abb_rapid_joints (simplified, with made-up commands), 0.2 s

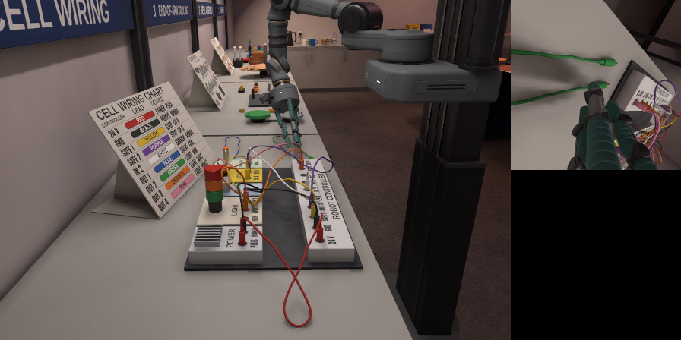R joints 45 -6 67 113 23 46 19, 361 -130 54, -17 62 -77, -93 15 33, 28. Torso joints 858. Base. Camera 458 1173 475, 3 -93 -37, -100 -2 -2
MoveAbsJ [45.4,-5.6,67.4,112.5,22.5,46.5,18.5], v10, fine, tool0;
g_MoveTo 27.8;
Set_torso [858.4];
Set_base [0.0,0.0,0.0];

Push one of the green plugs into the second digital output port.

MoveAbsJ [45.3,-5.7,69.1,110.9,21.8,48.2,17.8], v40, fine, tool0;
